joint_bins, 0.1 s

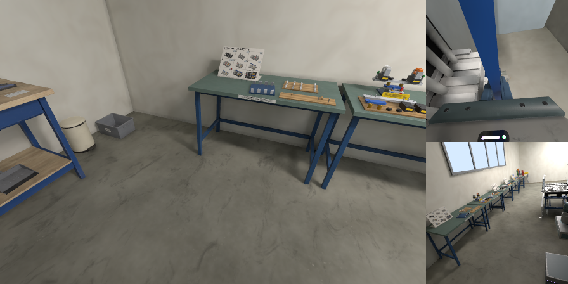R joints 128 98 -64 108 -122 30 135, -557 137 126, -77 63 -1, -1 1 100, 14. Torso joints 610. Base. Camera 201 -458 569, 77 28 -57, 34 -94 0

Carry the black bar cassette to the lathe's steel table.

128 130 129 127 130 128 127 0 128 128 128 128
